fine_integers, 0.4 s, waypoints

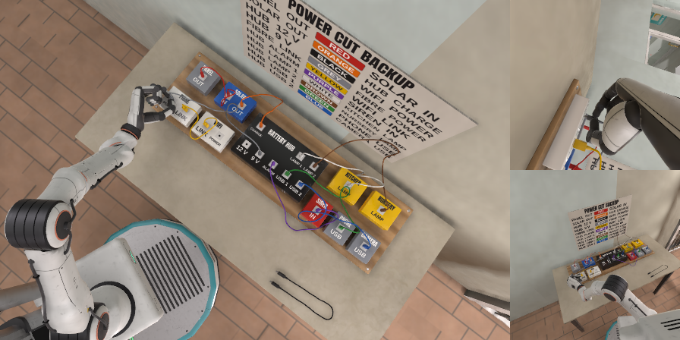R 565 528 74, 93 -4 -36, 5 100 2, 0, tips 25 52 154, 26 78 157, 10 64 89, -15 62 79, -31 60 72. Base. Camera 592 -3 1277, 7 13 -99, 86 -51 0
56487,52762,7354,634,19339,-187,0,2463,5245,15438,2633,7825,15692,964,6376,8931,-1472,6154,7946,-3124,5969,7228,0,0,0

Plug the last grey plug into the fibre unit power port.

56468,52725,6996,630,19357,-205,0,2661,6129,15018,2726,7018,15289,961,6378,8922,-1502,6176,7890,-3048,5980,7251,-16,-13,-1
